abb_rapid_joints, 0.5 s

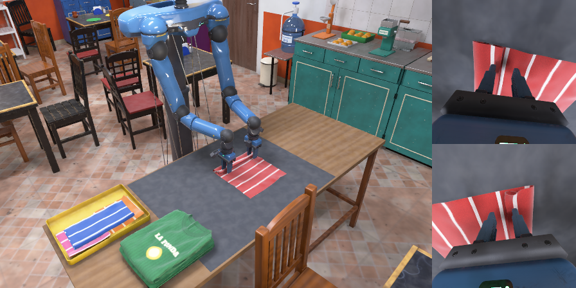R joints -12 15 74 0 -91 -78, 509 -122 834, -3 0 -100, -100 0 3, 36. L joints -17 18 71 1 -90 -73, 514 80 835, -3 0 -100, 100 0 -3, 36. Torso joints 775. Base. Camera 1590 -1090 1981, -64 53 -56, 66 75 -3
T_ROB_R: MoveAbsJ [-12.3,14.9,74.3,0.2,-91.0,-77.8], vmax, fine, tool0;
T_ROB_R: g_MoveTo 35.7;
T_ROB_L: MoveAbsJ [-17.1,17.7,70.6,0.5,-90.1,-73.0], vmax, fine, tool0;
T_ROB_L: g_MoveTo 36.2;
Set_torso [775.5];
Set_base [0.0,0.0,0.0];

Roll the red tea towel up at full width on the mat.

T_ROB_R: MoveAbsJ [-13.1,9.3,86.5,-0.3,-94.0,-76.9], vmax, fine, tool0;
T_ROB_L: MoveAbsJ [-18.3,12.1,83.0,-0.5,-93.6,-71.8], vmax, fine, tool0;
Set_base [0.2,0.0,0.0];
